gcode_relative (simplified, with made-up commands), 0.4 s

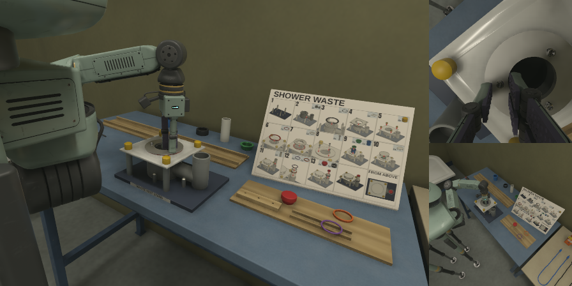R 554 37 970, 0 0 -100, 60 80 0, 20. Base. Camera 40 -398 1252, 81 46 -37, 52 -85 7

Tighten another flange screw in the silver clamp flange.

G91 G1 X0.1 Y0.0 Z13.0 A0.0 B0.0 C1.5 S19.8
